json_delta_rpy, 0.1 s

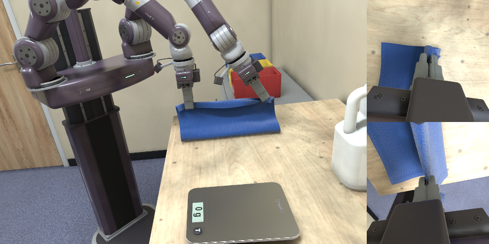R 400 126 1016, 0 0 -100, 68 -73 0, 4. L 576 292 1022, 38 34 -86, 69 -73 1, 6. Camera 1069 -445 1359, -71 57 -42, 67 73 -14

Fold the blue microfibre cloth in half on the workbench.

{"right": {"position": {"x": -10.8, "y": 10.8, "z": -14.4}, "grip": 0.00}, "left": {"position": {"x": -10.8, "y": 11.1, "z": -14.6}}}
